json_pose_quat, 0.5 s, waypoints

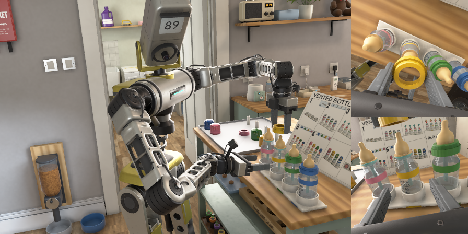R 378 101 91, 67 73 -14, 74 -67 0, 70. L 434 167 208, 0 0 -100, 78 -63 0, 56. Base. Camera 647 -977 598, -47 83 -28, 88 48 -6
{"right": {"position": [0.378, 0.101, 0.091], "rotation": [0.264, -0.691, -0.307, -0.599], "gripper": 0.070}, "left": {"position": [0.434, 0.167, 0.208], "rotation": [0.001, 0.902, 0.431, -0.002], "gripper": 0.056}, "base": [0.000, 0.000, 0.000]}

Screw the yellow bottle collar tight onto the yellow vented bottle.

{"right": {"position": [0.379, 0.101, 0.090]}, "left": {"position": [0.435, 0.169, 0.159], "gripper": 0.046}}
